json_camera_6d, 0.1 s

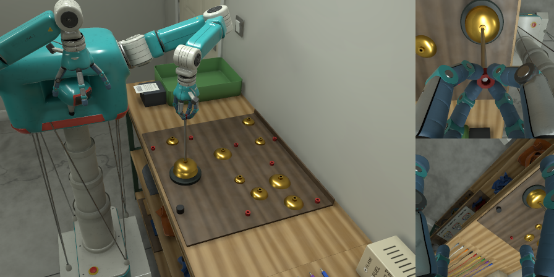R -360 -141 1081, -4 80 60, 94 -18 29, 126, tips 0 -73 123, 72 0 123, 0 72 123, -72 0 123. L -76 -81 1301, -6 81 59, -41 51 -75, 12, tips 0 13 123, 11 0 123, 0 -13 122, -14 0 123. Base. Camera 998, 3 -80 -60
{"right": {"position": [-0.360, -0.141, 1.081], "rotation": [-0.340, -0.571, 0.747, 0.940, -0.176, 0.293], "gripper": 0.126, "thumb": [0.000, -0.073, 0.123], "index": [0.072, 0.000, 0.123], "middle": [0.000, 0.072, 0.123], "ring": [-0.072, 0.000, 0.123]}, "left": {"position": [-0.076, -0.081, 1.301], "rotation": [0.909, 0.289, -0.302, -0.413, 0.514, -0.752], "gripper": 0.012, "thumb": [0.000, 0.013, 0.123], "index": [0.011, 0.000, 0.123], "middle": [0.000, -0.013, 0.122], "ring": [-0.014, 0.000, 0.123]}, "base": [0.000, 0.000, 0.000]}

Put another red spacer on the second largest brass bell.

{"right": {"position": [-0.360, -0.141, 1.082], "rotation": [-0.340, -0.571, 0.748, 0.940, -0.176, 0.293], "gripper": 0.126, "thumb": [0.000, -0.073, 0.123], "index": [0.072, 0.000, 0.123], "middle": [0.000, 0.072, 0.123], "ring": [-0.072, 0.000, 0.123]}, "left": {"position": [-0.075, -0.071, 1.309], "rotation": [0.896, 0.372, -0.243, -0.398, 0.430, -0.810], "gripper": 0.000, "thumb": [0.000, 0.004, 0.118], "index": [-0.002, 0.002, 0.116], "middle": [-0.001, -0.002, 0.117], "ring": [-0.001, 0.002, 0.116]}, "base": [0.000, 0.000, 0.000]}
